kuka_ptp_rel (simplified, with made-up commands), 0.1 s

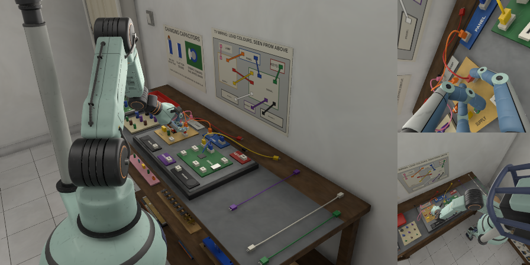R joints -57 44 104 -89 39 -45, 442 419 92, 71 -1 -71, -71 1 -71, 32, tips 0 28 102, 20 11 146, -20 9 146. Torso joints 320. Base. Camera -134 -715 758, 43 76 -49, 84 -53 -8

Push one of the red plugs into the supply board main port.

GRIP(28.0)
SET_index({index_x -5.9, index_y -1.7, index_z 1.0})
SET_middle({middle_x 5.2, middle_y -2.8, middle_z 0.6})
